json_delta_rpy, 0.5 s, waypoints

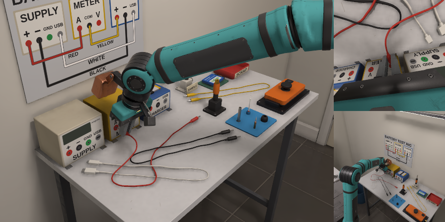R 793 45 50, 33 -10 -94, 30 95 0, 10. Camera 320 771 658, 36 -77 -53, -90 -43 1

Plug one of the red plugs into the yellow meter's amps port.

{"arm": {"position": {"x": 8.7, "y": -2.7, "z": -0.3}, "rotation": {"roll": -0.5, "pitch": -0.1, "yaw": 0.5}, "grip": 0.00}}
